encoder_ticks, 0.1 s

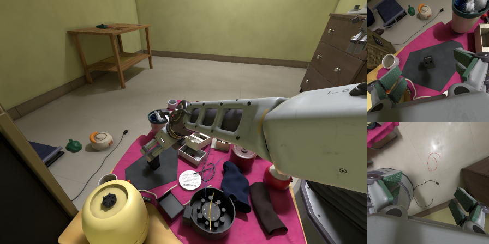R joints 63 78 -61 119 -94 95 -140, 465 -365 382, 0 0 -100, 0 -100 0, 112. L joints 8 77 -36 86 45 -32 51, 562 651 142, 56 24 -80, 39 -92 0, 112. Torso joints 42. Camera 128 787 567, 71 -40 -58, -48 -88 0
2761,2937,1356,3407,983,3125,452,112,2142,2921,1637,3032,2560,1679,2623,112,42

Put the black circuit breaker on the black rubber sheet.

2761,2937,1356,3407,983,3125,452,112,2114,2990,1646,3097,2577,1678,2669,112,42
